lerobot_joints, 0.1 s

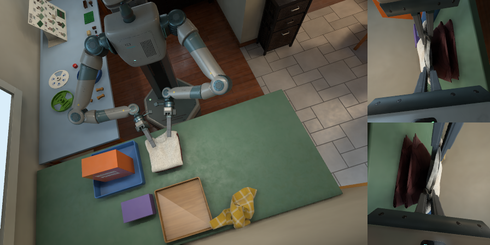R joints 55 40 -98 125 -23 -71 8, 619 -88 74, 91 28 -30, 32 0 95, 12. L joints 72 24 -119 128 -16 -94 23, 586 21 92, 92 -24 -32, -33 -1 -94, 8. Torso joints 687. Base. Camera 1035 206 1244, -40 -6 -91, 21 97 -16
{"right_j1.pos": 55.3, "right_j2.pos": 40.1, "right_j3.pos": -97.6, "right_j4.pos": 125.2, "right_j5.pos": -23.5, "right_j6.pos": -71.2, "right_j7.pos": 7.6, "right_grip.pos": 9, "left_j1.pos": 72.4, "left_j2.pos": 23.7, "left_j3.pos": -118.6, "left_j4.pos": 128.1, "left_j5.pos": -15.9, "left_j6.pos": -93.6, "left_j7.pos": 23.2, "left_grip.pos": 7, "t1.pos": 687.4, "forward.pos": 0.0, "left.pos": 0.0, "turn_left.pos": 0.0}

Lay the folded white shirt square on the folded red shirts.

{"right_j1.pos": 55.3, "right_j2.pos": 40.1, "right_j3.pos": -97.6, "right_j4.pos": 125.4, "right_j5.pos": -23.2, "right_j6.pos": -71.3, "right_j7.pos": 7.5, "right_grip.pos": 5, "left_j1.pos": 73.2, "left_j2.pos": 23.8, "left_j3.pos": -118.4, "left_j4.pos": 128.5, "left_j5.pos": -15.1, "left_j6.pos": -93.6, "left_j7.pos": 23.1, "left_grip.pos": 28, "t1.pos": 687.0, "forward.pos": -0.1, "left.pos": 0.2, "turn_left.pos": 0.0}
